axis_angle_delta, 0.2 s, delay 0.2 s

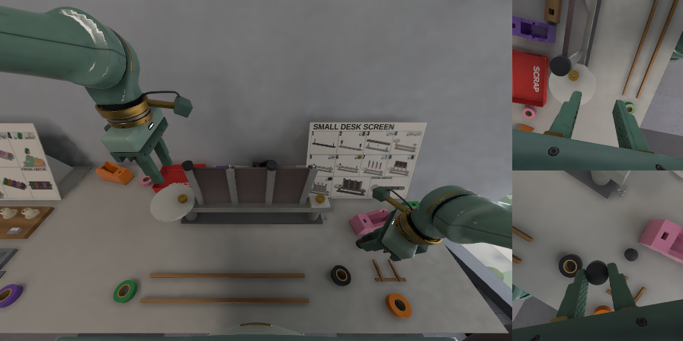R 313 -296 141, 15 14 -98, 71 -71 1, 27. L 399 206 326, -1 0 -100, -100 -1 1, 42. Base. Head 0 47. Camera 144 2 594, 68 0 -73, 0 -100 0

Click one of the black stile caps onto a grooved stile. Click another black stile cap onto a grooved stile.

right position: 0.1 -0.2 -0.1; rotation: 0.92 0.38 -0.03 0.2; gripper: 0.0
left position: 0.1 -0.2 0.0; rotation: 0.74 0.67 0.06 0.2
base: 0.0 2.1 0.1
